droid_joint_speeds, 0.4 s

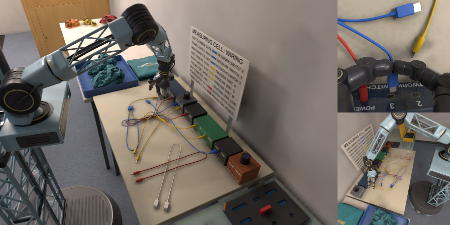R joints -5 64 39 89 -39 44 -44, 661 408 41, -12 11 -99, -19 97 13, 0, tips 0 -14 157, 30 97 175, 0 7 160, -30 97 175. Torso joints 606. Base. Camera 413 -843 909, 19 76 -62, 97 -23 1

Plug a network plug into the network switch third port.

[0.05, 0.01, 0.03, 0.01, 0.02, -0.04, -0.03, 1.00, 0.000, 0.000, 0.000, 0.000, 0.000, 0.000, 0.000, 0.000, 0.000, 0.000, 0.000, 0.000, 0.000, 0.000, 0.000, 0.000]
